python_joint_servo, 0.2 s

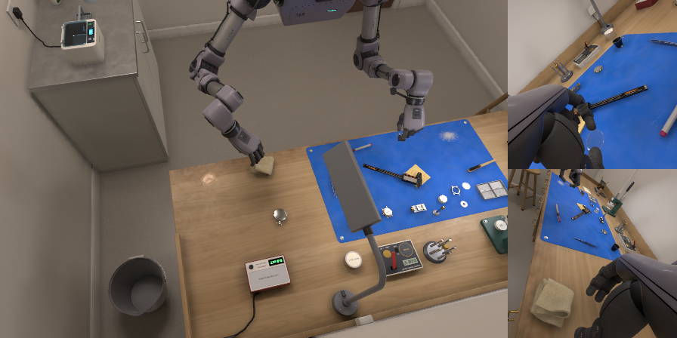R joints 12 40 113 69 -89 -35, 470 -340 142, 0 0 -100, 54 84 0, 44, tips 15 17 124, 23 76 125, 5 77 125, -13 76 121, -34 77 109. L joints 5 8 118 16 -86 -8, 487 274 91, 2 -1 -100, -97 24 -2, 13, tips 15 -26 109, 22 -63 109, 5 -45 64, -12 -42 58, -28 -40 52. Torso joints 520. Base. Camera 1087 -490 1178, -46 13 -88, 23 97 2
right.servo_j([0.207, 0.694, 1.972, 1.198, -1.560, -0.608])
right.gripper.move(0.044)
right.move_thumb(0.015, 0.017, 0.124)
right.move_index(0.023, 0.076, 0.125)
right.move_middle(0.005, 0.077, 0.125)
right.move_ring(-0.013, 0.076, 0.121)
right.move_little(-0.034, 0.077, 0.109)
left.servo_j([0.096, 0.138, 2.064, 0.271, -1.494, -0.135])
left.gripper.move(0.013)
left.move_thumb(0.015, -0.026, 0.109)
left.move_index(0.022, -0.063, 0.109)
left.move_middle(0.005, -0.045, 0.064)
left.move_ring(-0.012, -0.042, 0.058)
left.move_little(-0.028, -0.040, 0.052)
torso.move(0.520)
base.move(0.000, 0.000, 0.000)

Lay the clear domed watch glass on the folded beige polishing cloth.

right.servo_j([0.207, 0.692, 1.972, 1.197, -1.560, -0.609])
right.move_thumb(0.015, 0.018, 0.124)
right.move_little(-0.035, 0.077, 0.109)
left.servo_j([0.060, 0.071, 2.117, 0.160, -1.514, -0.089])
left.gripper.move(0.000)
left.move_thumb(0.016, -0.030, 0.107)
left.move_index(0.022, -0.059, 0.108)
left.move_ring(-0.011, -0.041, 0.058)
left.move_little(-0.027, -0.040, 0.052)
